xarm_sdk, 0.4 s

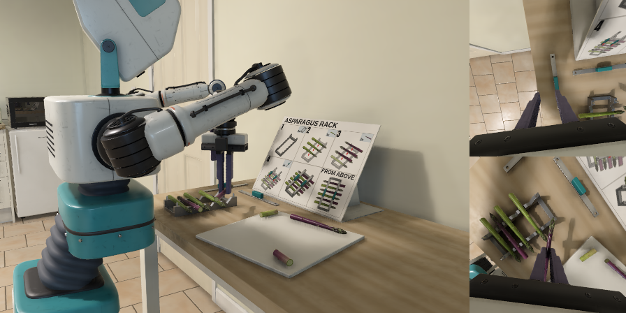R 395 48 76, 0 0 -100, 71 -70 0, 11. L 523 341 112, 0 1 -100, 7 -100 -1, 39. Base. Camera -143 -948 376, 49 85 -18, 87 -50 0
right.set_servo_cartesian([395.2, 47.6, 76.3, -179.9, 0.2, 45.6])
right.set_gripper_position(71)
left.set_servo_cartesian([523.3, 340.5, 111.5, -179.7, 0.2, 3.7])
left.set_gripper_position(259)
base.move(0.0, 0.0, 0.0)

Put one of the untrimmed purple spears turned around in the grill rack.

right.set_servo_cartesian([387.4, 84.9, 76.2, -179.9, -0.1, 63.1])
right.set_gripper_position(52)
left.set_servo_cartesian([523.3, 340.5, 111.5, -179.7, 0.3, 3.7])
